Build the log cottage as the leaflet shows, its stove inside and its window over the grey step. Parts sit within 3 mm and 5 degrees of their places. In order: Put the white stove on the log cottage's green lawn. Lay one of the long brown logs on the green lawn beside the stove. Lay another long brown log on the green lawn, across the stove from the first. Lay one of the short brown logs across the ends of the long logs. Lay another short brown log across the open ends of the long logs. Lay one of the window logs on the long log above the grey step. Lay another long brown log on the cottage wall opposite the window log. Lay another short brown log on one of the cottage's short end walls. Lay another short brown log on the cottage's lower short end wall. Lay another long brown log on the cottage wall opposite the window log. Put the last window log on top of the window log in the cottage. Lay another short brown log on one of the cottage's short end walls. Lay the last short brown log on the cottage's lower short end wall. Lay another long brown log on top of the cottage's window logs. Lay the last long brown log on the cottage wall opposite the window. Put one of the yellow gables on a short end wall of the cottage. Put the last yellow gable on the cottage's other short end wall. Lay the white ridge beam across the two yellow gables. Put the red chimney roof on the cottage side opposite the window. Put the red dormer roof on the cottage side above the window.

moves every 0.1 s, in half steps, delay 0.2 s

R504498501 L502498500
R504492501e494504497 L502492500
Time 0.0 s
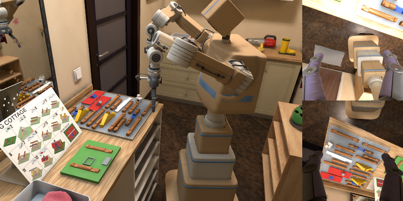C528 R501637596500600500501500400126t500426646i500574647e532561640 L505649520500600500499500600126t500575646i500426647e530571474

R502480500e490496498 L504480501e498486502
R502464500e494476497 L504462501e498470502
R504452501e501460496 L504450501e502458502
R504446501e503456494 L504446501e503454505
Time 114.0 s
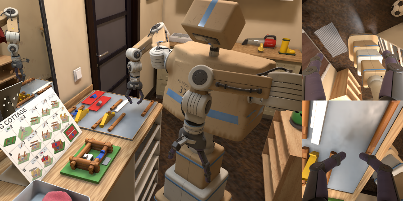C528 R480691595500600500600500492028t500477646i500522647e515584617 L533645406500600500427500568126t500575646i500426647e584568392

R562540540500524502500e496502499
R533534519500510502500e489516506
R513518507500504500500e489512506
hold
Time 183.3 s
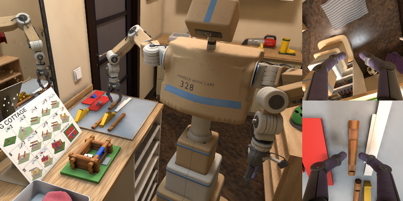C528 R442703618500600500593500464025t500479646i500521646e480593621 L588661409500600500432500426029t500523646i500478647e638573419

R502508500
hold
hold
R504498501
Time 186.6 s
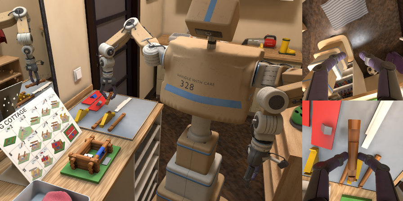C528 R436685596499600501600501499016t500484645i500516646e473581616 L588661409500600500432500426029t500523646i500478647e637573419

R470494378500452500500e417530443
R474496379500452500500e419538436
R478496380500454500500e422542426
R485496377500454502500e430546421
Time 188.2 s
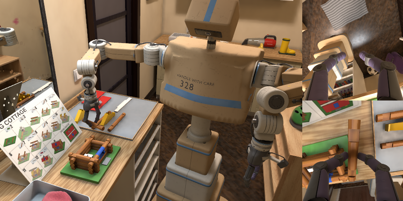C528 R429683518499600499551501586016t500484645i500516646e432600568 L588661409500600500432500426029t500523646i500478647e638573419

R526524458500484500500e499494441
R514518482498492500500
hold
hold
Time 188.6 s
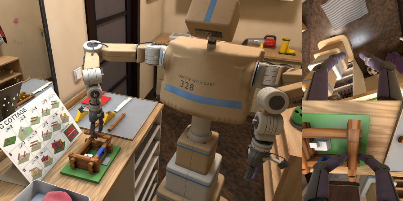C528 R438686500499600500530500596016t500484645i500516646e431597549 L589661408500600500432500426029t500523646i500478647e638572419

hold
R502504500
R500510502
R500512502
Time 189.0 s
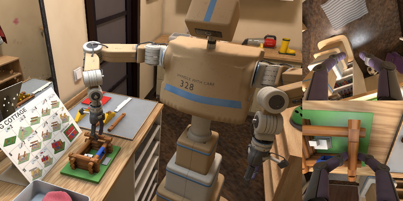C528 R439687500499600499528501596016t500484645i500516646e431598548 L589661409500600500432500426029t500523646i500478647e638572419

R502510502
R502510502
R502510502
R502506500
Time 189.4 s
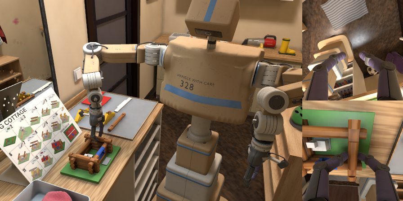C528 R438690500499600499528501596016t500484645i500516646e431599548 L588661409500600500432500426029t500523646i500478647e638572419

hold
hold
Rt500510496i500484494
Rt500503499i500495498
Rt500499500i500501500
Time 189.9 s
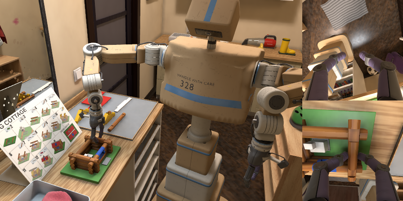C528 R438692500499600499528501596017t500484645i500517646e431600548 L589661409500600500432500426029t500523646i500478647e638572419

Rt500497500i500503500
Rt500497500
hold
R502496502i500501500
R502490502t500499500
R502484500t500499500i500501500
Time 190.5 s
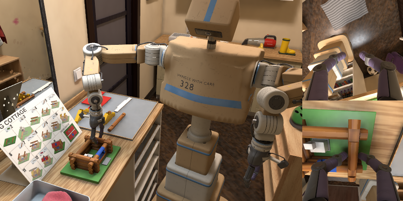C528 R438692500499600499528501596023t500480646i500519646e431600548 L588661409500600500432500426029t500523646i500478647e638572419

R502474500
R502466502t500499500
R502476502i500501500e501484496 Le498502500
hold
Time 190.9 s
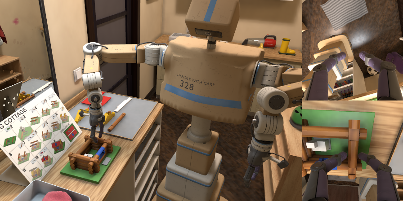C528 R438689500499600499528501596025t500479646i500520646e431599548 L588661409500600500432500426029t500523646i500478647e638572419

hold
hold
R502492500 L502492502e499508496
R504478501e500506500 L502480502e502512490
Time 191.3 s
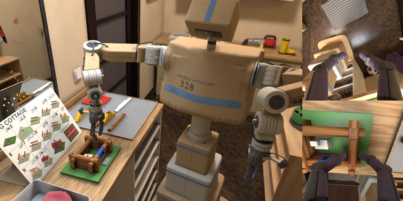C528 R438687500499600499528501596026t500479646i500521646e431597549 L589661409500600500432500426029t500523646i500478647e638573419

R504462501e500504502 L504464501e502508488
R502452502e502494502 L502452500e502500490
R502454502e502486498 L502456502e499488494
R502460502e501476496 L502460502e496472497
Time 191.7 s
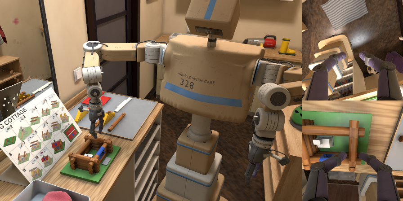C528 R438682500499600499528501596026t500479646i500521646e431597550 L588657409500600500432500426029t500523646i500478647e639574418

R502462502e501468494 L502462502e496466499
R502468500e501468494 L502468502e496468499
Re501478494 Le496480497
hold
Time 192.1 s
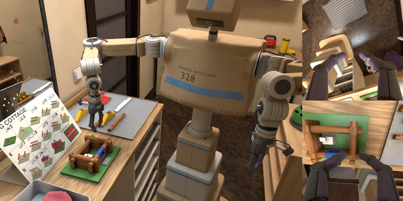C528 R438673500499600499528501596026t500479646i500521646e431592550 L588648409500600500432500426029t500523646i500478647e639569417

hold
hold
hold
R495482513500508500500t500498500i500501500
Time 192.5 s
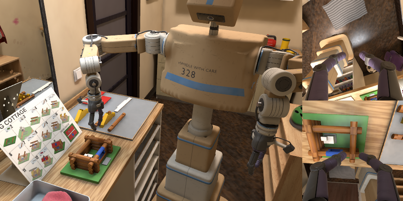C528 R438672500499600499528501596026t500479646i500521646e431589550 L588647409500600500432500426029t500523646i500478647e639566417

R486474530500518500500e499478528
R469490557500534500500e500482551
R456510581500548500500e505492572
R455524595500556498500e512500584
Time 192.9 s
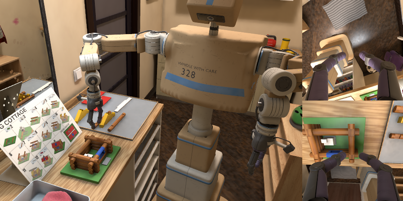C528 R437669503499600499534501594028t500477646i500522646e431587553 L588646409500600500432500426029t500523646i500478647e639566417

R467532600500558500500
R492534604500560500500
R517530603500558500500
R536528599500558500500
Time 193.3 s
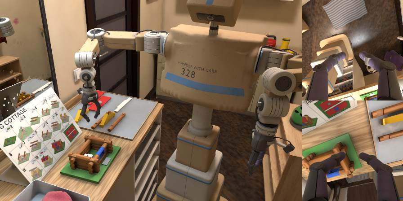C528 R427674522500600500568500573029t500477646i500522646e433586571 L588646409500600500432500426029t500523646i500478647e639566417

R551526595500558500500
R562522591500558500500
R567522588500558500500
R569526585500558500500e547486562
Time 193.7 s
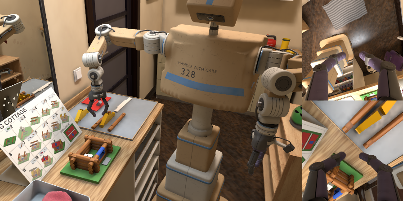C528 R434682543500600500593500537029t500477646i500522646e440585589 L588646409500600500432500426029t500523646i500478647e639566417

R570532583498558498500e545492553
R565546576498556498500e535498539
R555556563500550500500e513502515
R535552541500534500500e490504490
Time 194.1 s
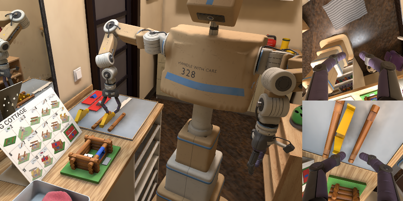C528 R448688562500600500600500493029t500477646i500522646e450581603 L588646409500600500432500426029t500523646i500478647e639566417

R518538522500518500500e476502475
R509520508
hold
R502498502498500500500
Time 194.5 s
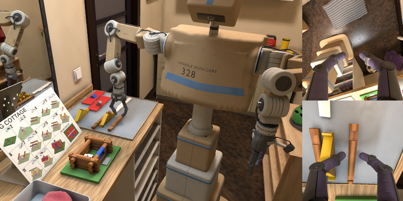C528 R456700572500600501594500466029t500477646i500522646e450582602 L588646409500600500432500426029t500523646i500478647e639566417

hold
R502496500
hold
R502498500
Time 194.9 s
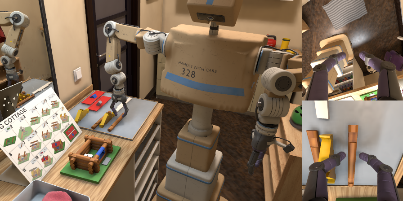C528 R456701572500600500594500466029t500477646i500522646e449582601 L588646409500600500432500426029t500523646i500478647e639566417

R502508500
R500518500500500502500
R498520500e475512471
R500518500e477510469
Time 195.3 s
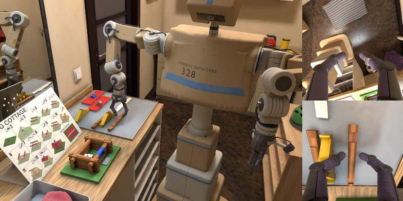C528 R456701572500600500594500466029t500477646i500522646e449583601 L588646409500600500432500426029t500523646i500478647e639566417

R504514501e482510476
R504508501e489508484
R502502500
hold
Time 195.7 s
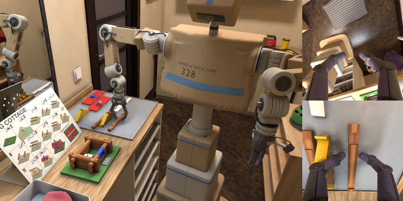C528 R456706572500600500594500466029t500477646i500522646e444585595 L588646409500600500432500426029t500523646i500478647e639566417

hold
Rt500504500i500496500
hold
Rt500504500i500496500
Rt500504500i500496500
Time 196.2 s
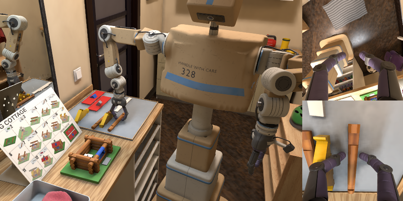C528 R456707572500600500594500466028t500477646i500522646e443585594 L588646409500600500432500426029t500523646i500478647e639566417

Rt500504500i500496500
Rt500501500i500499500
Rt500504498i500493497
Rt500509496i500485494
Rt500513494i500480491
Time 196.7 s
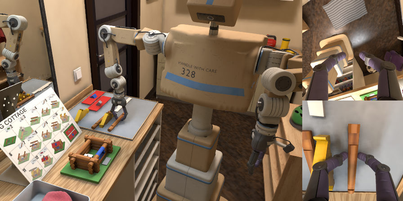C528 R455707572500600500594500466019t500482646i500518647e444585594 L588646409500600500432500426029t500523646i500478647e639566417

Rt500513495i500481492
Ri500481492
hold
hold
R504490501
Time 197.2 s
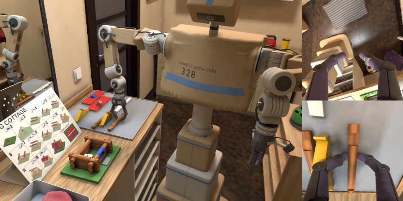C528 R455707572500600500594500466016t500483645i500516646e443585594 L588646409500600500432500426029t500523646i500478647e639566417

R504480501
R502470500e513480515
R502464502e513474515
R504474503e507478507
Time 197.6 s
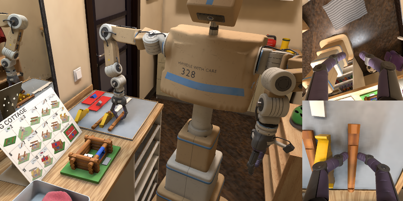C528 R456704572500600500594500466016t500483645i500516646e445584596 L588646409500600500432500426029t500523646i500478647e639566417

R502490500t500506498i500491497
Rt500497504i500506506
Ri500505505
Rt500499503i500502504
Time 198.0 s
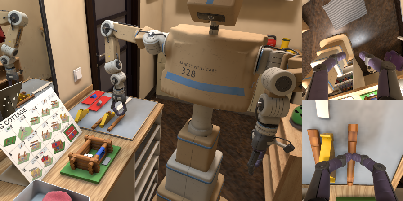C528 R456700572500600500594500466000t500492643i500504642e446580598 L588646409500600500432500426029t500523646i500478647e639566417

Rt500503501i500498501
R504496503t500494500i500508500
R504496509t500487500i500515500
R506498513500502500500
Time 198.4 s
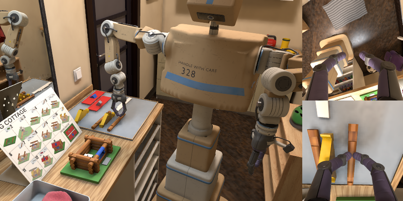C528 R456700572500600500594500466000t500491646i500507647e446580598 L588646409500600500432500426029t500523646i500478647e639566417

R505500515e497494495
R505502515
R504502509
hold
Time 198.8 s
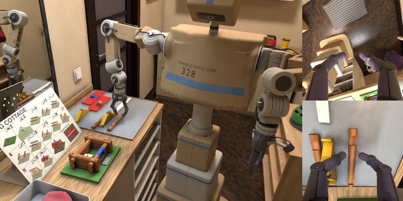C528 R456700575500600500594500465028t500477646i500522647e446579598 L588646409500600500432500426029t500523646i500478647e639566417

hold
hold
R502506502
R502518502
R502520502
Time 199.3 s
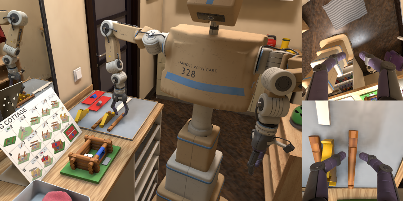C528 R456701575500600500594500465029t500477646i500522647e446579597 L588646409500600500432500426029t500523646i500478647e639566417

R504518501
R504514501e486512479 Le498502500
R502508500e491510484
R502502500e495506495
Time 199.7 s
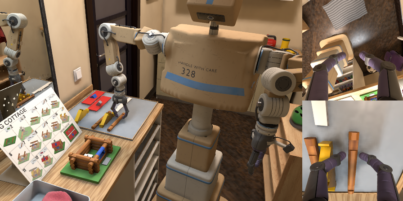C528 R456705575500600500594500465029t500477646i500522647e444583594 L588646409500600500432500426029t500523646i500478647e639566417

Re498500498
hold
hold
Rt500506500i500495500
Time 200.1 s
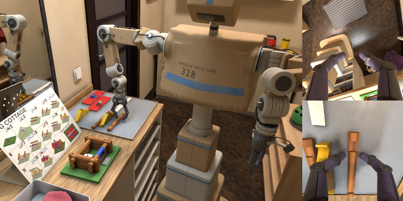C528 R456707575500600500594500465029t500477646i500522647e442584592 L588646409500600500432500426029t500523646i500478647e639566417

hold
Ri500495500
Rt500506500i500495500
Rt500503499i500496499
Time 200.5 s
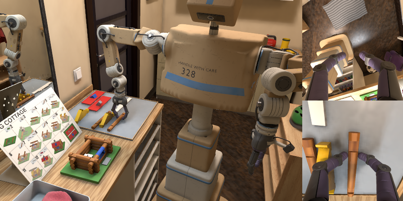C528 R456707575500600500594500465020t500482646i500519647e442584592 L588646409500600500432500426029t500523646i500478647e639566417

Rt500508496i500488495
Rt500513494i500480491
Rt500514494i500479491
hold
hold
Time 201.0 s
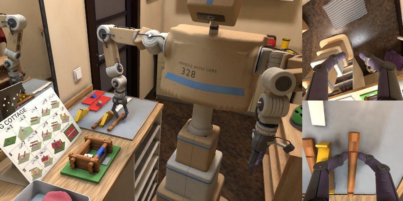C528 R456707575500600500594500465017t500484646i500517646e442584592 L588646409500600500432500426029t500523646i500478647e639566417

R502490502
R502480500
R504468501
R504462501
R502474502
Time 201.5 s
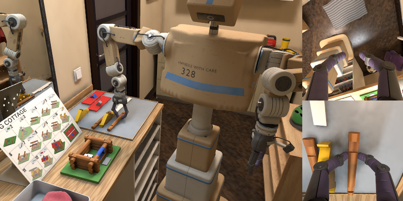C528 R456705575500600500594500465016t500484646i500517646e443582593 L588646409500600500432500426029t500523646i500478647e639566417

hold
hold
hold
R501476496
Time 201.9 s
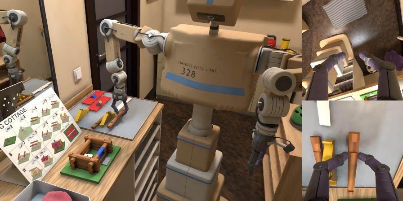C528 R456700576500600500594500465016t500484646i500517646e445578596 L588646409500600500432500426029t500523646i500478647e639566417

R496454487
R479436463498500500500
R459428435498498500500
R445442416500496502500
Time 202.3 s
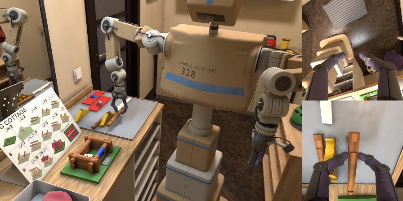C528 R456696574500600500594500465016t500484646i500517646e447575598 L588646409500600500432500426029t500523646i500478647e639566417

R437462402500496502500
R435478394
R436486390498498502500
R446490390498496502500
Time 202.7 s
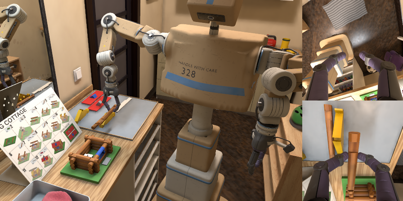C528 R445684557499600498594500467016t500484646i500517646e446574596 L588646409500600500432500426029t500523646i500478647e639566417

R457490386
R474488379500498502500
R495488375499496504500
R525488379499496504500e478542390
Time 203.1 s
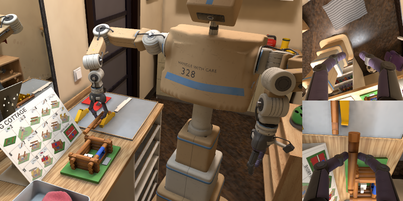C528 R432682533499600497595500469016t500484646i500517646e437586581 L588646409500600500432500426029t500523646i500478647e639566417

R552490386498496502500e485520387
R567496397e493506389
R570506410497498504500e501496390
R552518439e506494416
